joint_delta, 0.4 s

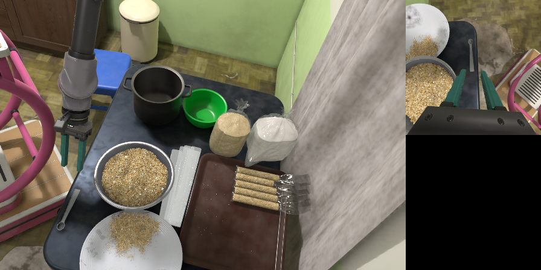R joints 27 59 -36 129 -30 -4 -53, 351 -527 837, -33 -33 -88, -62 78 -6, 36. Camera 250 -1116 1740, 43 44 -79, 82 -55 13

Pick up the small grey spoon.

R474679443424536420509500
